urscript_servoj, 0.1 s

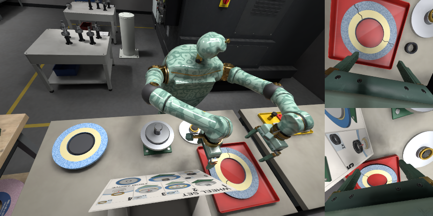R joints 128 20 -103 67 -101 109 -76, 625 -117 141, 1 10 -100, -100 7 0, 110. L joints 119 24 -86 62 -113 119 88, 639 142 142, -3 -22 -98, -100 5 1, 110. Torso joints 184. Base. Camera 848 -418 731, -64 22 -74, 21 97 10
servoj([2.2357, 0.3505, -1.7899, 1.1666, -1.7546, 1.9023, -1.3241]) # right
rq_move(0) # right
servoj([2.0720, 0.4133, -1.5085, 1.0759, -1.9753, 2.0685, 1.5334]) # left
rq_move(0) # left
set_torso([0.184])
set_base([0.000, 0.000, 0.0000])

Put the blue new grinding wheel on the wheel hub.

servoj([2.2986, 0.5200, -1.7812, 1.3637, -1.7434, 1.9283, -1.3055]) # right
servoj([2.0950, 0.4006, -1.4634, 1.2116, -1.9641, 2.0875, 1.6844]) # left
set_base([0.000, 0.000, 0.0001])
